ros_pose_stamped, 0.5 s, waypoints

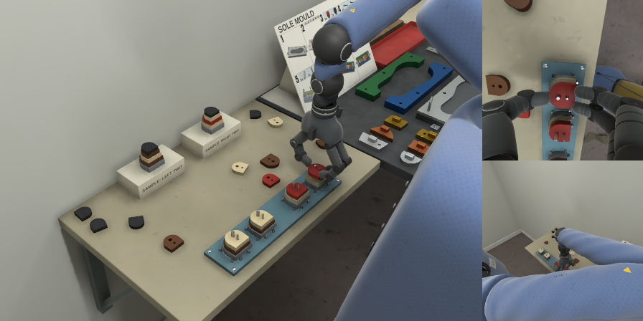R 507 -242 58, -1 0 -100, -100 -5 1, 37, tips 0 -32 159, 15 28 160, -15 28 160. Base. Camera -119 675 967, 55 -55 -63, -71 -71 1
pose: {position: {x: 0.5072, y: -0.2421, z: 0.0580}, orientation: {x: 0.726, y: -0.688, z: -0.005, w: 0.004}}
gripper: {position: 0.0374}
thumb: {thumb_x: 0.0000, thumb_y: -0.0318, thumb_z: 0.1592}
index: {index_x: 0.0152, index_y: 0.0282, index_z: 0.1603}
middle: {middle_x: -0.0152, middle_y: 0.0280, middle_z: 0.1605}
base: {forward: 0.0000, left: 0.0000, turn_left: 0.000}

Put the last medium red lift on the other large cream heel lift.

pose: {position: {x: 0.5071, y: -0.2419, z: 0.0490}, orientation: {x: 0.726, y: -0.688, z: -0.005, w: 0.003}}
gripper: {position: 0.0227}
thumb: {thumb_x: 0.0000, thumb_y: -0.0248, thumb_z: 0.1562}
index: {index_x: 0.0152, index_y: 0.0232, index_z: 0.1583}
middle: {middle_x: -0.0152, middle_y: 0.0226, middle_z: 0.1585}
